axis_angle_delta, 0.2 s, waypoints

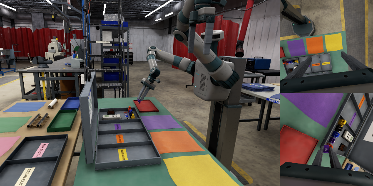R 571 -134 119, 51 17 -84, 77 33 54, 24. L 459 562 526, 0 0 -100, 0 100 0, 128. Base. Camera 862 1320 537, -19 -95 -24, -98 19 2

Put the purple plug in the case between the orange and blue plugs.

right position: 0.9 0.8 0.0; rotation: -0.71 -0.24 0.66 9.9; gripper: 2.0
left position: 0.0 0.0 0.0; rotation: -0.60 -0.79 0.09 0.1
base: 0.0 0.0 0.0
